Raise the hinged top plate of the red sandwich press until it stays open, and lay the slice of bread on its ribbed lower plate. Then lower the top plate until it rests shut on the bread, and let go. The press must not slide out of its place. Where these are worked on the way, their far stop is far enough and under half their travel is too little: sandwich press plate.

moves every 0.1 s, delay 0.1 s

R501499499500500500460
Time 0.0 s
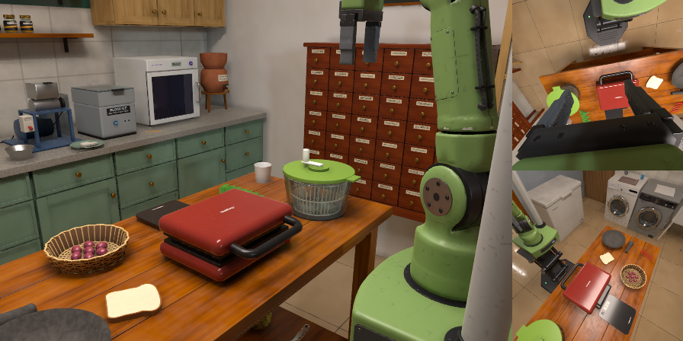C517 R554512479500600500436500423094e575478423

R499506500501497500460
R495516500502492500460
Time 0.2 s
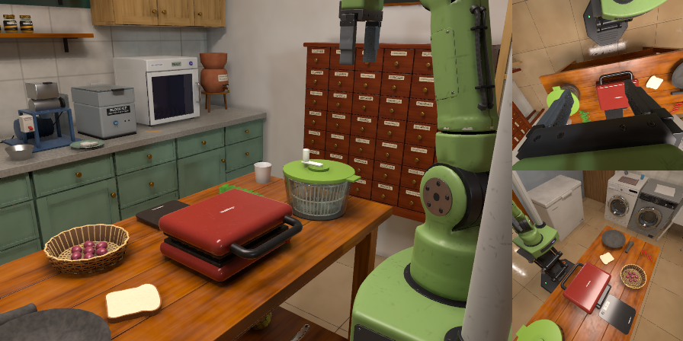C517 R554512479500600500437500422094e575478423

R490526500503488500500
R487534500504484501471
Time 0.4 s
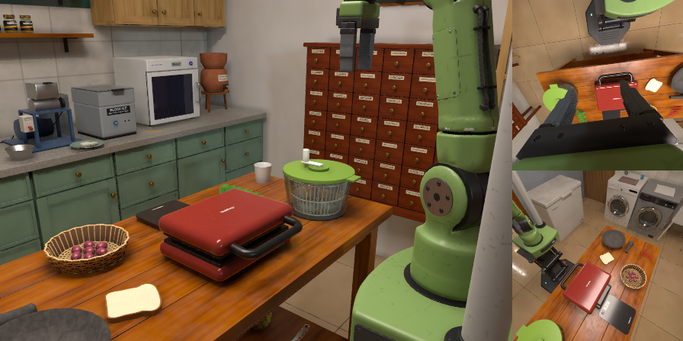C517 R552517480500600502443502418071e575478422

R486537499504482501500
R486535499504482501500
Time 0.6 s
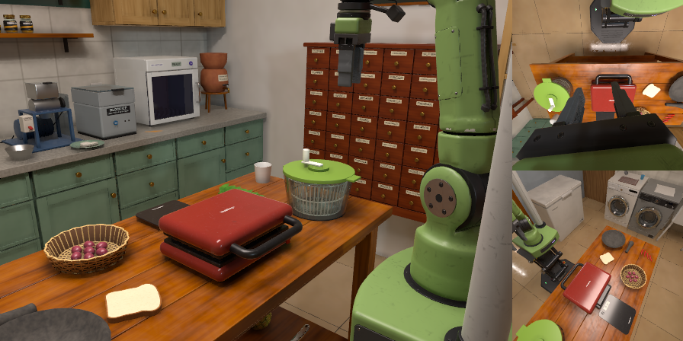C517 R549525480499600504453504412050e576477419

R487534499504483501500
R488535500504483501500
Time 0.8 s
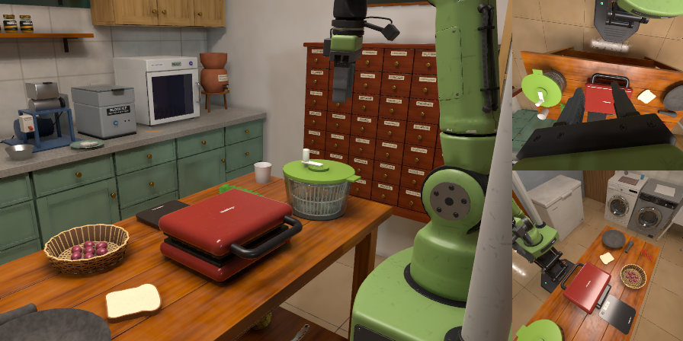C517 R545533479498600507466506406050e575477417

R487536500504482500500
R486536500505481500500
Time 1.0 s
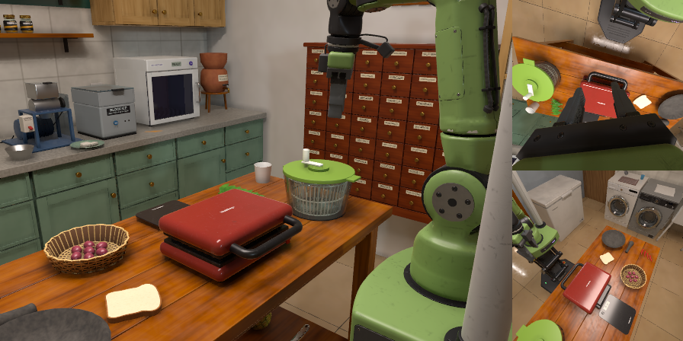C517 R543541479497600509478508403050e574477416

R486535500505481501500
R487535500505481501500
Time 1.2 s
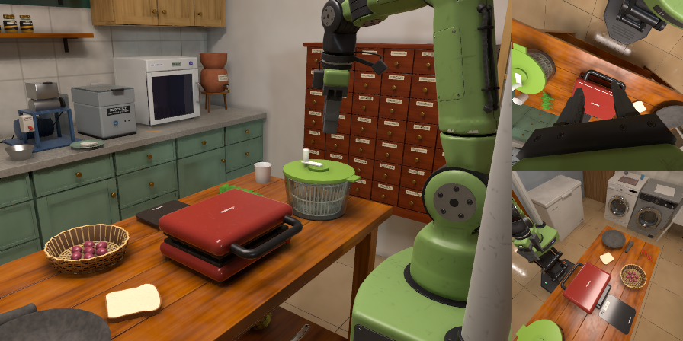C517 R539549479495599512492512401050e573477417

R487535499504481501500
R486535499504481501500
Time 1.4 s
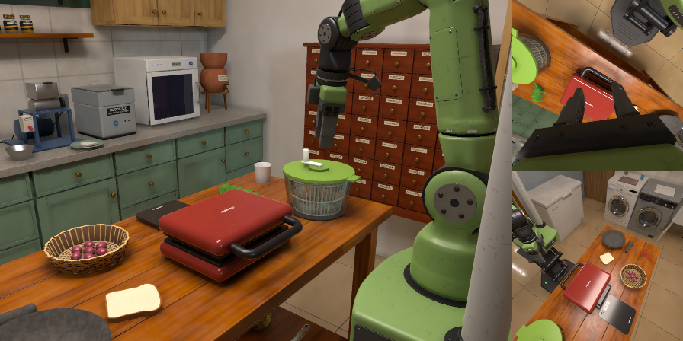C517 R536557480493599514506515401050e572477418

R486535500504482501500
R486535500505482501500
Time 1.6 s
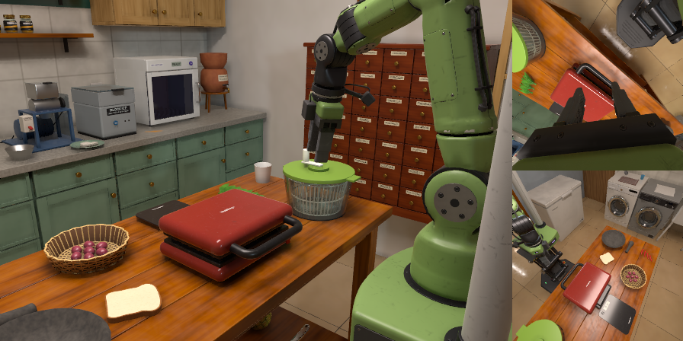C517 R533565479490598516520518404050e569478419

R486535499505481501500
R486535499504481501500
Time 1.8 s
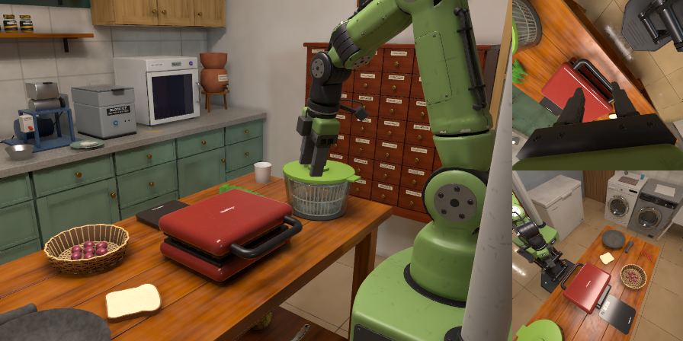C517 R530573479487598518533521408050e566479422

R485536499504481501500
R485537500505482501500
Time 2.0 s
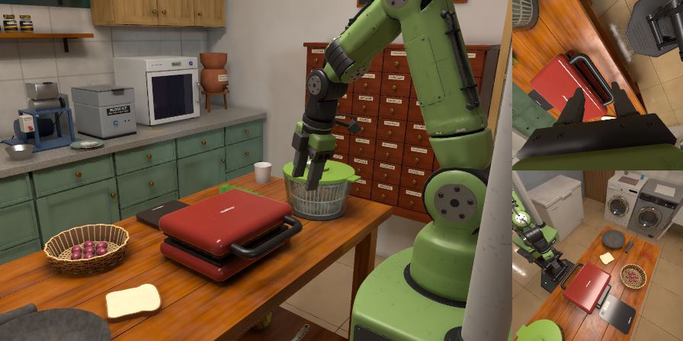C517 R526581479484597518545524414050e562481425

R485537499505482501500
R486538499504482500500
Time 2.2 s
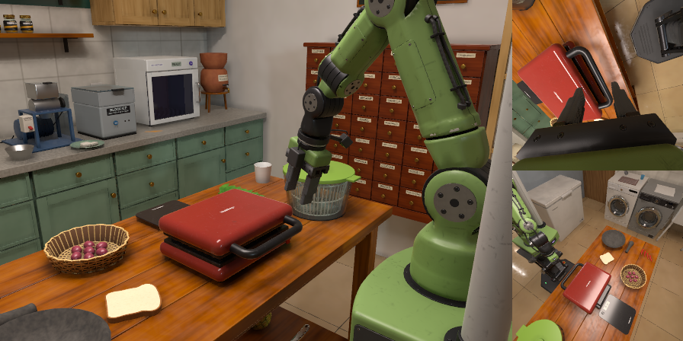C517 R523589479482596519556527422050e557484429

R487535499504483500500
R489528499503486501500
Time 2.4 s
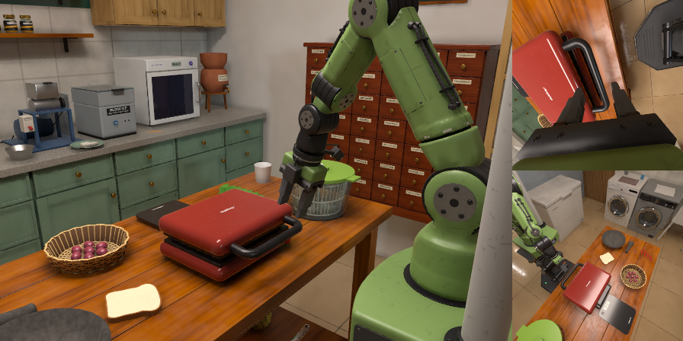C517 R520598479479596519567528431050e552487434

R493518499502491501500
R498508500
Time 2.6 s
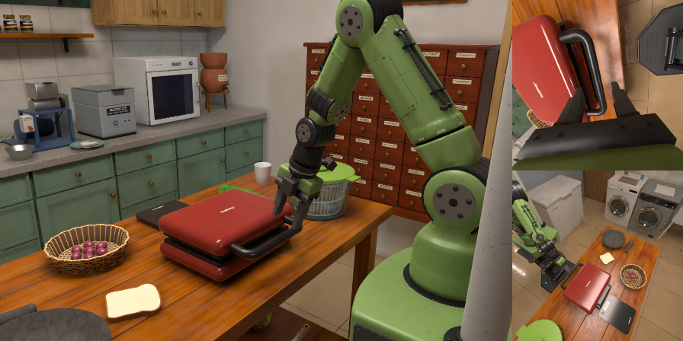C517 R517603479477595519573530438050e547491437

hold
R501499500
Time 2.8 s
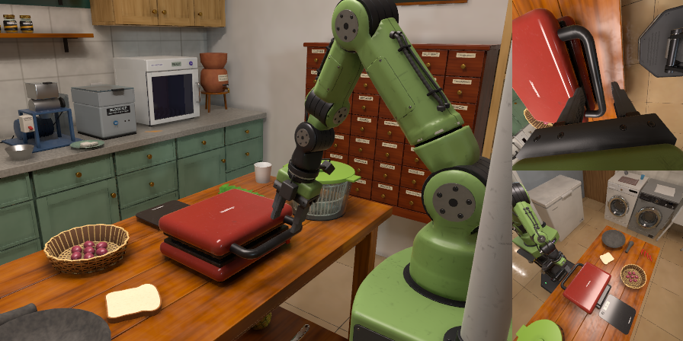C517 R517605479477595519574530440050e546493439

hold
hold
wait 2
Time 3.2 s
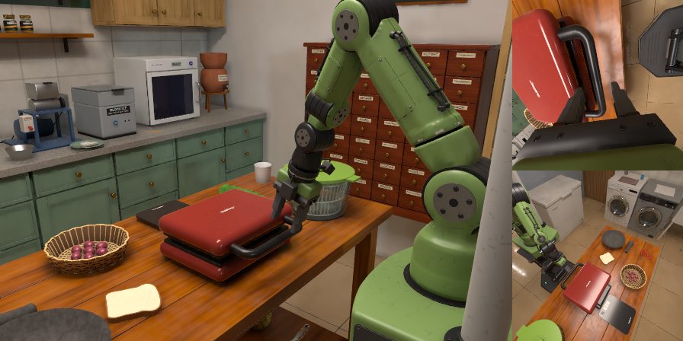C517 R517605479476595519573531439050e546493439

R502498500
hold
R502498500
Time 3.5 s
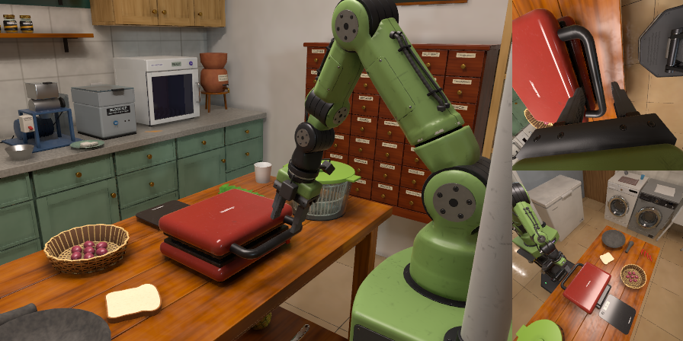C517 R517605479476595519573531439050e546493439

hold
hold
R499509502502500503500
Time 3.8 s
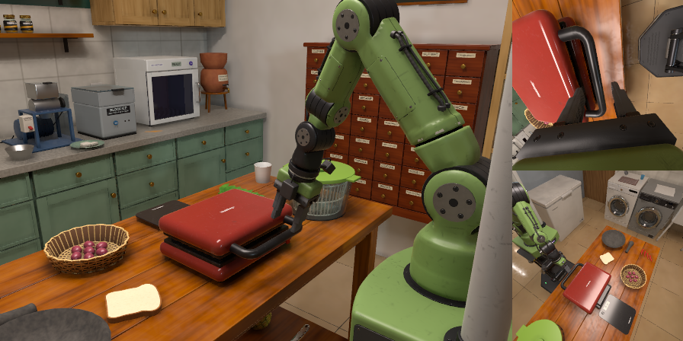C517 R517604479476595519573531439050e546492439

R496520504504500505500
R493527505504500505500
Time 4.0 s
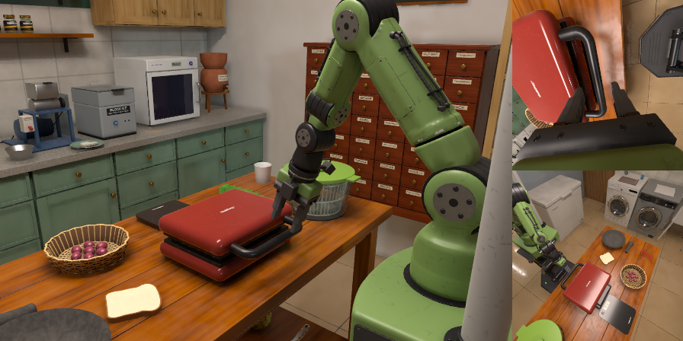C517 R517606479475595521573532440050e545493440

R492528506504500505468
R493524505
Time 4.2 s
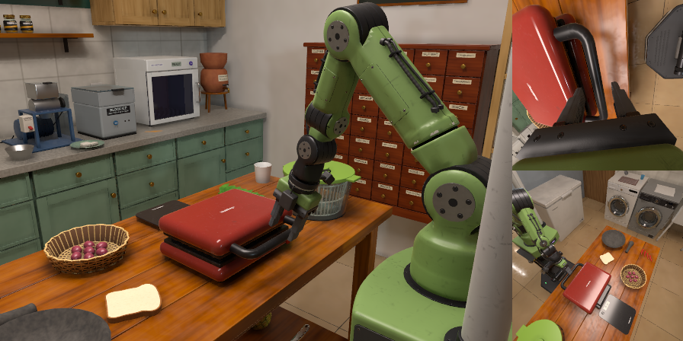C517 R515612481472593523572537441050e542498444

R495518504
R498509502501500501500
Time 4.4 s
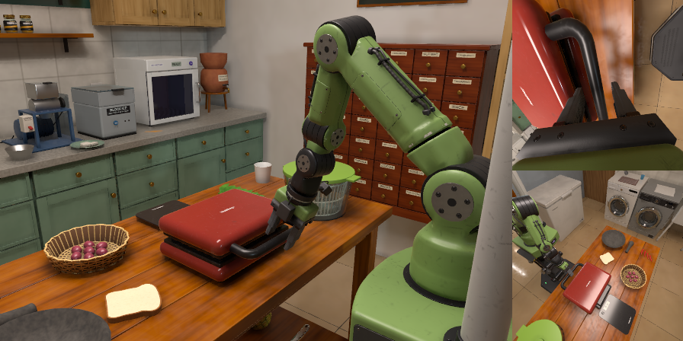C517 R513618482469592525571540441050e539503447

hold
hold
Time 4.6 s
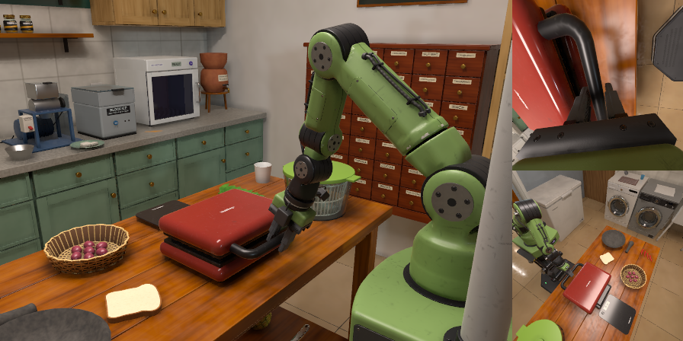C517 R512620483469591526570540442022e537505448

R502499499500500500493
hold
R502499499500500500504
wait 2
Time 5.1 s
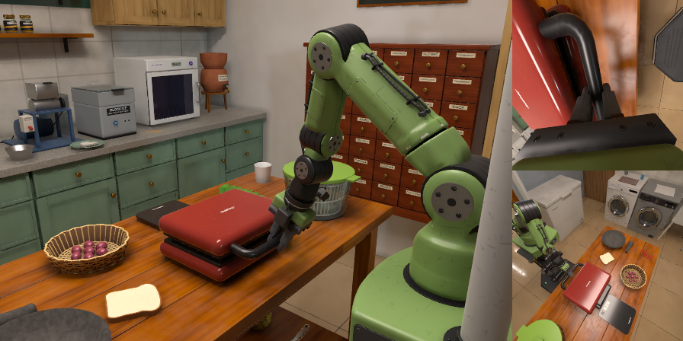C517 R512620483468591526571541442022e537505449

R500485500500500501500
R499469502502500502500
R495453505504500505500
